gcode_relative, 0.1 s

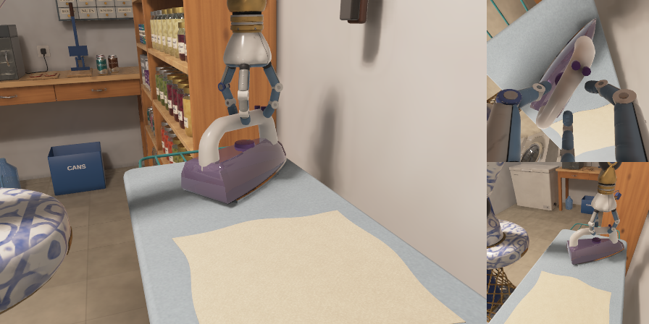R 571 116 1023, 0 1 -100, 53 -85 -1, 60, tips 0 -37 147, 33 19 147, -33 19 147. Camera 313 -623 1195, 30 90 -33, 95 -32 -3

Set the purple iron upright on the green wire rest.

G91 G1 X-0.3 Y-0.3 Z-7.6 A0.1 B-0.2 C-0.1 S53.9
M100 (thumb) 0.0 2.2 -1.0
M100 (index) -3.3 -1.9 -1.0
M100 (middle) 3.3 -1.9 -1.0
